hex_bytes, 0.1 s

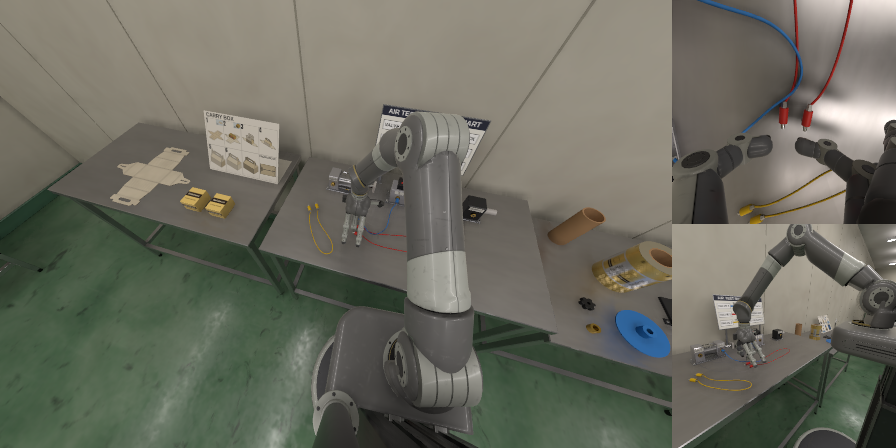R 91 833 579, 0 100 0, -23 0 -97, 26, tips 0 -26 158, 30 125 157, 0 23 160, -30 125 157. Base. Camera 889, 0 83 56, 100 0 0

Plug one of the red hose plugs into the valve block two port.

7C07FF851800800800D3D800800800800800800800800800800800800800800800
